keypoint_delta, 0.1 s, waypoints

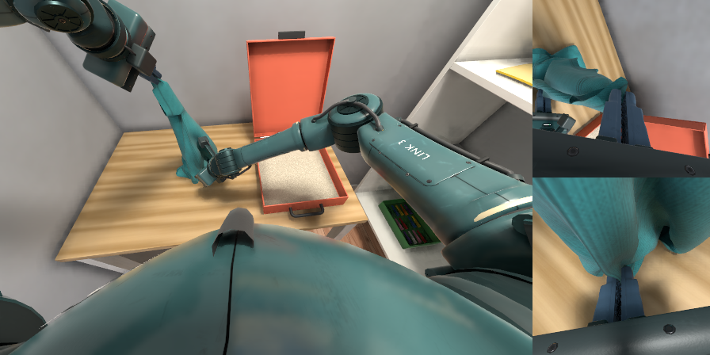R -217 496 391, -58 72 38, 55 0 83, 3. L -245 174 407, -9 71 69, 45 -59 67, 3. Base. Camera 535, 0 80 60, 100 0 0

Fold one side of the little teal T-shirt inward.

R501500500502500503497500496 L500500499498502498502497505
